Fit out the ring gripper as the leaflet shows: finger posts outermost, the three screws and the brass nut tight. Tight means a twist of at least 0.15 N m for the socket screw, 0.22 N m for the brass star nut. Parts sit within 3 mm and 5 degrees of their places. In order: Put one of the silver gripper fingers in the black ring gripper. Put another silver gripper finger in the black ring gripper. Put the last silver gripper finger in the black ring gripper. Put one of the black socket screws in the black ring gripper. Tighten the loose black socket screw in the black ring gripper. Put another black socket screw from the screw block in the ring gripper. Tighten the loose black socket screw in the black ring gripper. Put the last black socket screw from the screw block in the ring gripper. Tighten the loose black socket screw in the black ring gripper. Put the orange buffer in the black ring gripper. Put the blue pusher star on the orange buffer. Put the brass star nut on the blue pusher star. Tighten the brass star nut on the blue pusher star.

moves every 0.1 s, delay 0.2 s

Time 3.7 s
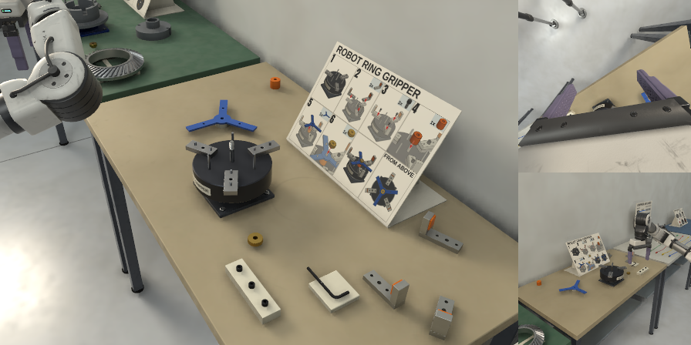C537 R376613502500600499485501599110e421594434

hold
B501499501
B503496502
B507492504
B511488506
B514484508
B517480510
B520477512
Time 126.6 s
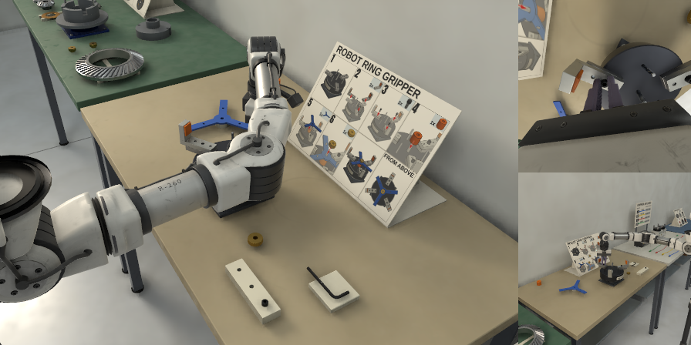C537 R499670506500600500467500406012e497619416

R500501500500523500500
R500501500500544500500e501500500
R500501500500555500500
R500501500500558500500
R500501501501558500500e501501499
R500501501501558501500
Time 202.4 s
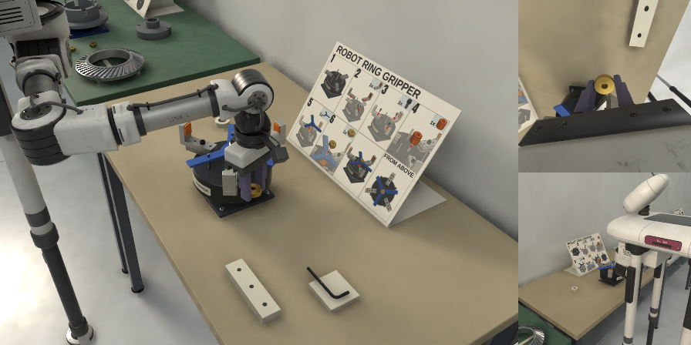C537 R495660457500600500440500420033e408613434

R487477545500463500500e501473504
R485486549500460500500e503482504
R484498551500458501500e507497503
R485507550500458501500e513507504
R487518544501463501500e513514503
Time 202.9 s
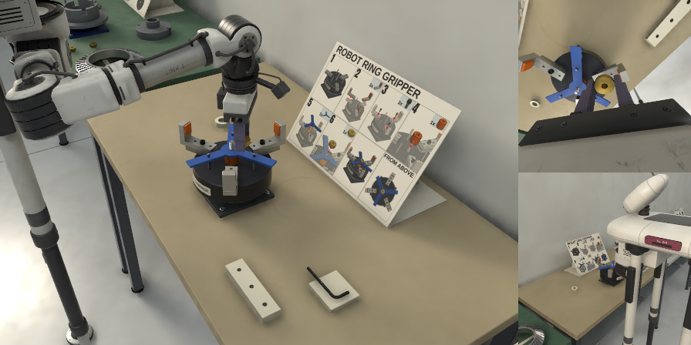C537 R488647478500600499498499400033e409604436

R489524536501469500500e510515502
R493525523501481500500e507516501
R496520511500491500500e503511500
R499512504500497500500e500507499
hold
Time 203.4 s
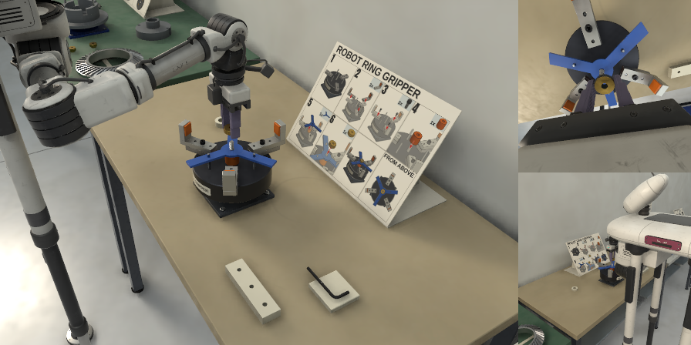C537 R482656496500600500548500413033e414610437

hold
hold
hold
R501501499500495500500
R501502499500491500500
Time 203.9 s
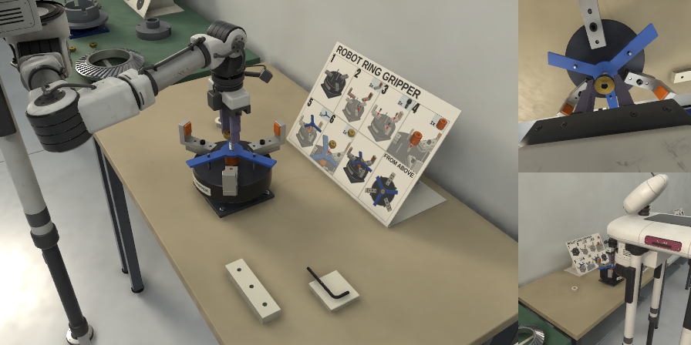C537 R482659497500600500551500414033e414611437

R501503499500493500500
R500503500
R500504500
R500505500
R500507500
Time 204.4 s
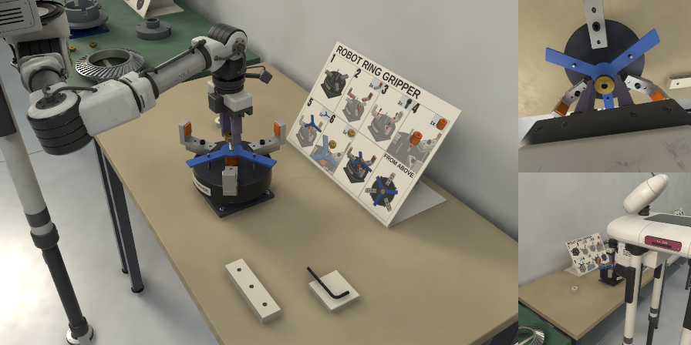C537 R482660496500600500558500419033e414613437

R500509500
R500510500
R500509500
R500505500
hold
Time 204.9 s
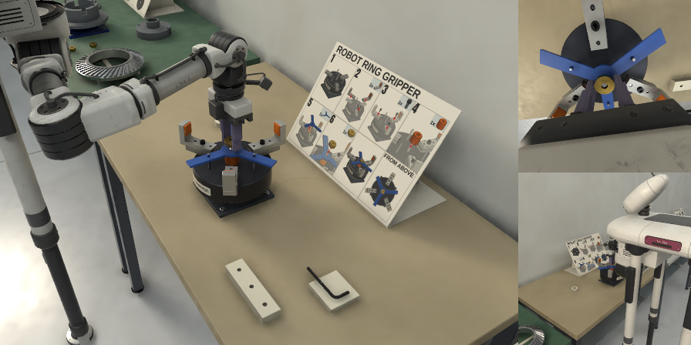C537 R482665496500600500558500419033e414616437

hold
R500501499500525500500e499494500
R500501499500550500500
R500501500500562500500e498494499
R499501500500563500500
R499501500500563500500e499493500
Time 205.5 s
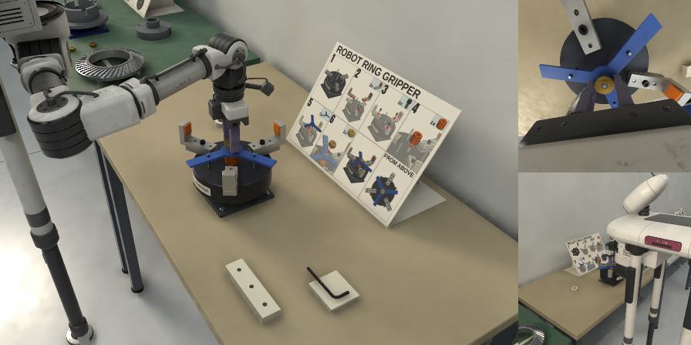C537 R482665496500600500528500404033e414614437

R499501500500563500500
R500501500501563499500e498492500
R500501500501563499500
R500501500500563499500e497492499
R500501500500562500500
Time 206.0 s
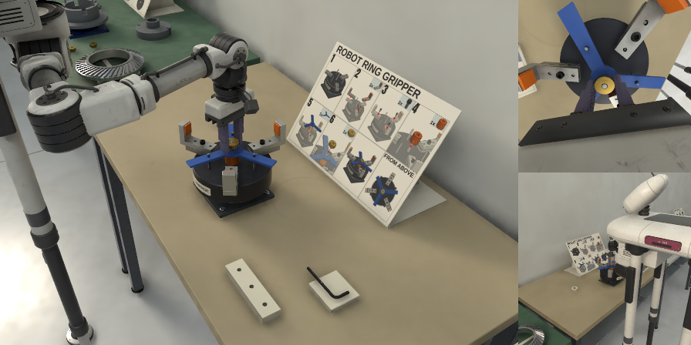C537 R482665497500600500419500442033e414610437

R500501500501562499500e499492501
R500501500501563499500e498490501
R500501500500563499500
R500501500500562499500e498489501
R500500500500562499500
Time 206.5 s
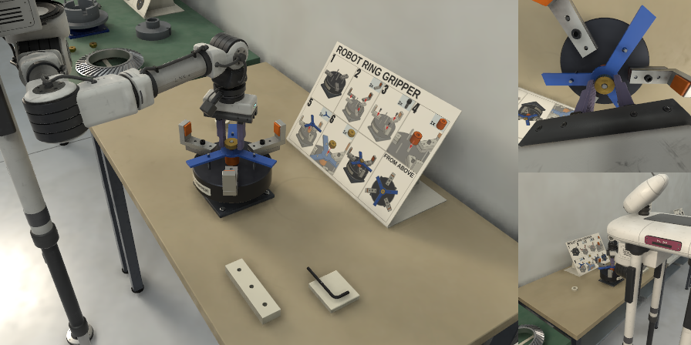C537 R482665497500600500407500538033e413607437

R500500500500563499500e499489502
R500500500500563499500e499489502
R501500500500562499500e499488502
R501500500500562499500e498486502
R501500499501563499500
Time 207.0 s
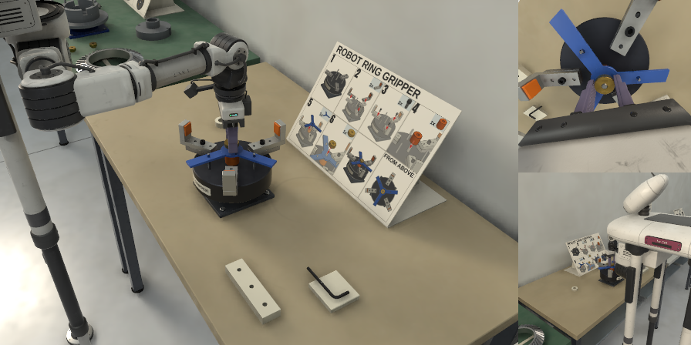C537 R482665496500600500505500600033e413600438

R501500499501563499500e498487503
R501500499501562499500
R501500499501562499500e498485504
R501500499500563499500
R500500499500563498500e497483505
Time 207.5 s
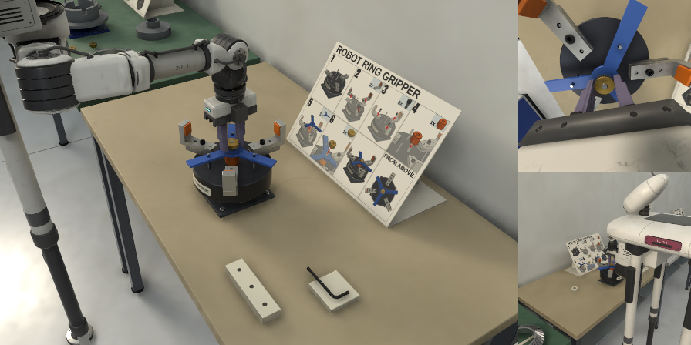C537 R482665496499600500592501539033e412593440

R501500499500559499515
R501500499500538499511
hold
hold
hold
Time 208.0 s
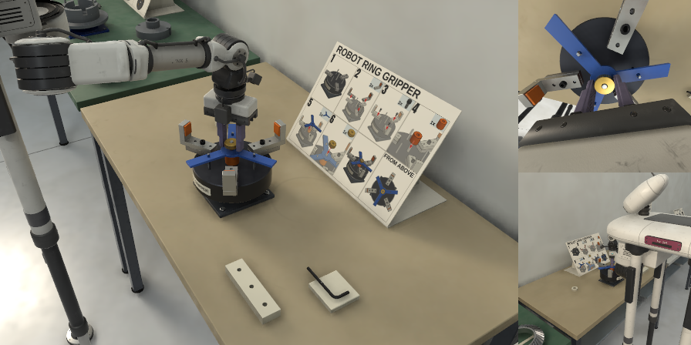C537 R482665496499600500589501454033e412588442

hold
hold
hold
R499500501500475500500e500504499
R499500501500450500500
R499500501500439500500e501515495
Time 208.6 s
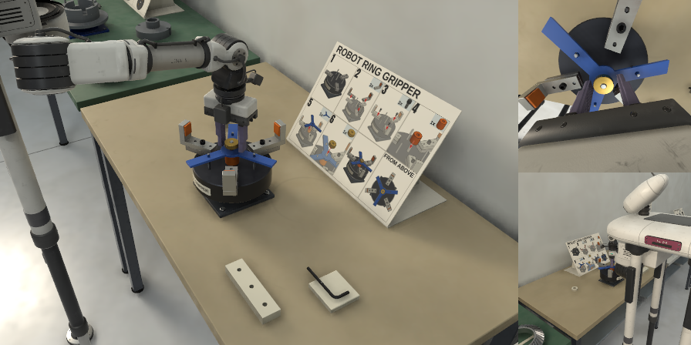C537 R482665496500600500589500455044e412588442

R500501500499438500500
R500501500499438500500e502514496
R500501500499438501500
R500500500499438501500e502513497
R500500500500438501500
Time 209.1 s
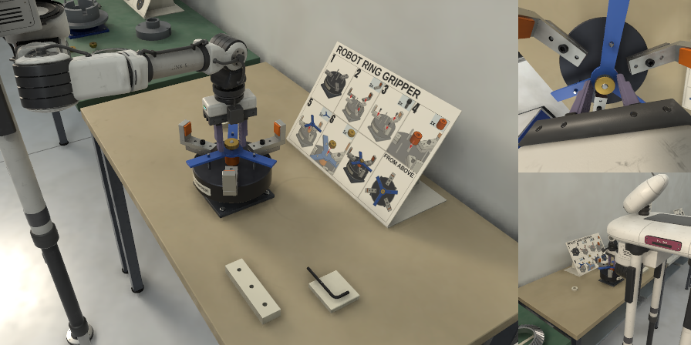C537 R482665496500600500581500558044e412597439

R500500500500438500500e500510498
R500501500500438500500
R500501500499437500500e501511498
R500500500499437501500
R500500500499438500500e501508499
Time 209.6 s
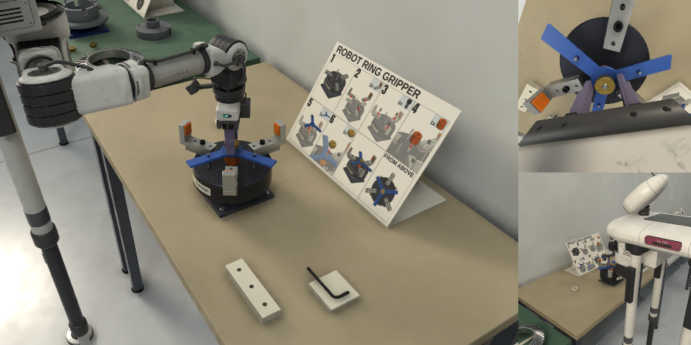C537 R482666496500600500483500599044e412603438

R500500500500438500500
R500500500500438500500e502508500
R500501500499438501500
R500501500499438500500e502508500
R500501500500438500500
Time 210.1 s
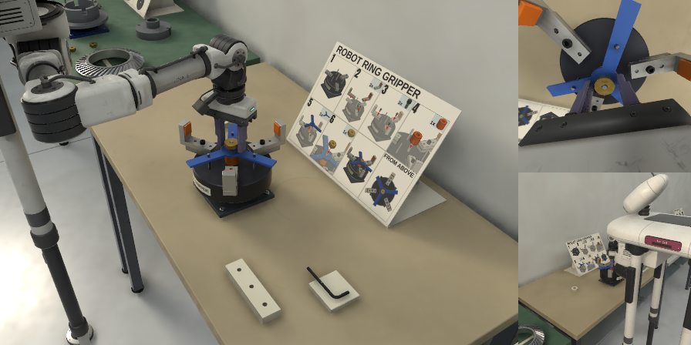C537 R482665496500600500404500528044e413608437

R500500499500438500500e499505499
R500500500499438500500
R500500500499438500500e501505500
R500500501500438500500
R500500500500438500500e501507500
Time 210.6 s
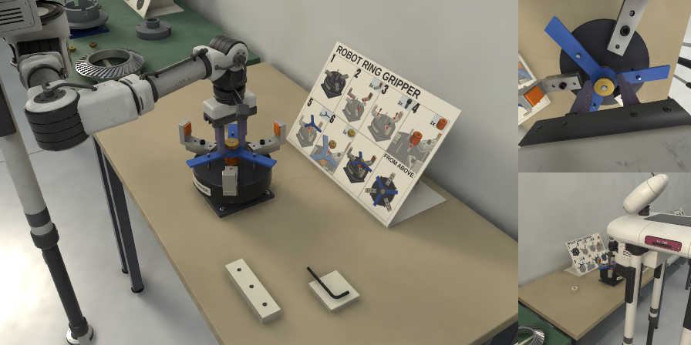C537 R482666496500600500425500434044e413611437

R500500500500437500500
R500501500499437500500e502503501
R500501500499442500460
R500500500499463500460
R499500500500485500460
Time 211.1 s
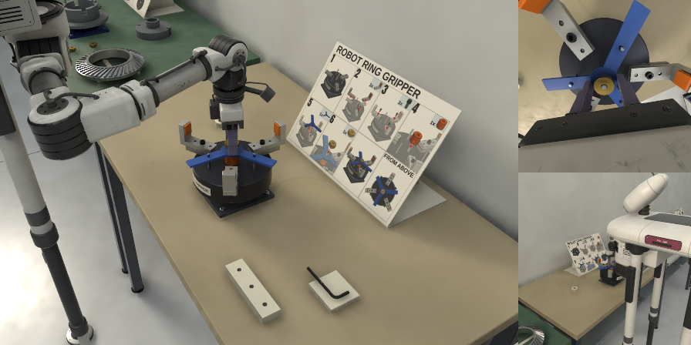C537 R482666496500600500537500407044e414615437

R500500500500498500463
hold
hold
R500500500500504500500
R500500500500525500500e498495499
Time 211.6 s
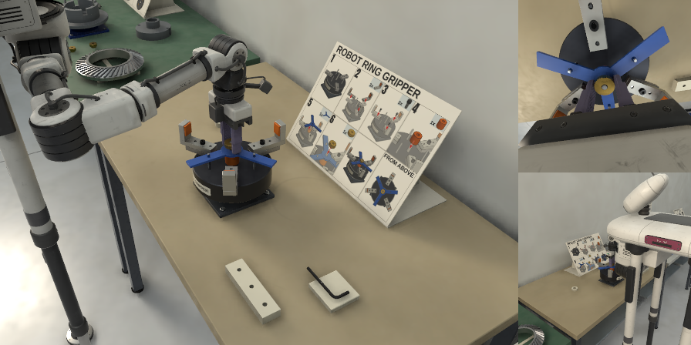C537 R482666496500600500556500417033e414616437

R500500500501548500500
R500500499501560500500e499495500
R500500499501562500500
R500500499501562500500e500492501
R500500499501563500500
